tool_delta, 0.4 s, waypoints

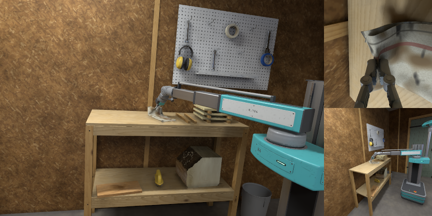R -14 306 1690, -32 78 54, 41 63 -66, 3. Camera 1242, 1 17 98, 100 -8 0

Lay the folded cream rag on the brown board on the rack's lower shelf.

R504504410551492494497
